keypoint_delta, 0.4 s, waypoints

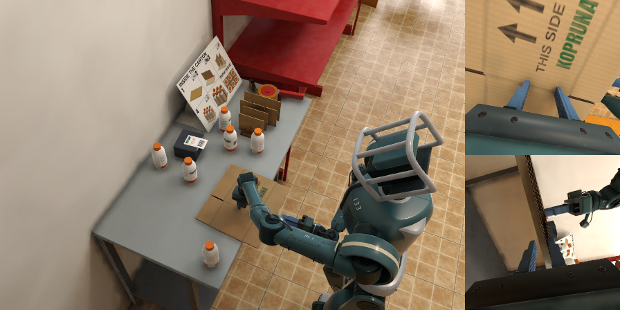R 203 1575 916, -91 0 42, 0 -100 0, 24. L 41 1548 951, 0 100 0, 91 0 -42, 50. Base. Camera 2432, -1 78 63, 100 1 0

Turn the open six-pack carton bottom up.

R486500485501501504501501504 L499505499495500502503500498 B500500500
